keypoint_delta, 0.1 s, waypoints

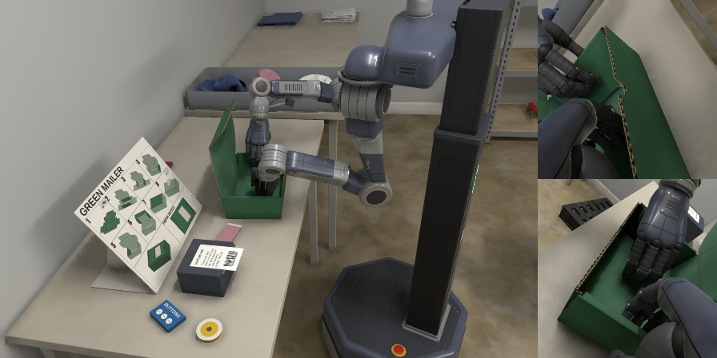R -72 760 1248, 0 100 0, -11 0 -99, 32, tips 15 28 124, 21 75 125, 4 76 125, -13 75 122, -28 80 109. L -70 794 1085, -23 97 1, 5 2 -100, 62, tips 14 -8 124, 21 -86 125, 4 -85 125, -13 -85 122, -28 -88 110. Base. Camera 812, -4 56 83, 100 8 0

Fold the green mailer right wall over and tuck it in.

R500512498501501503499499489t500491501i500498500m500499500r500499499l500497500 L497515501503501513505502483t507488500i502504501m500500500r500500500l500500500 B500500500
